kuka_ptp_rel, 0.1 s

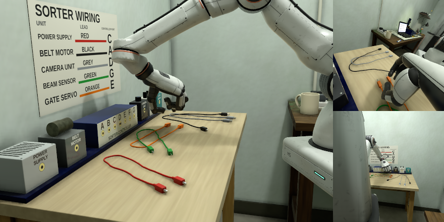R joints 19 39 78 -70 119 128, 522 -319 58, -4 -33 -94, -99 -9 7, 10, tips 24 44 154, 25 89 156, 9 61 105, -14 57 93, -30 56 85. Torso joints 382. Base. Camera 642 814 303, -10 -97 -20, -99 10 -3

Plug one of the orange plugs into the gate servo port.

PTP_REL {A1 0.78, A2 3.50, A3 -5.41, A4 -1.63, A5 6.62, A6 -1.56}
GRIP(10.1)
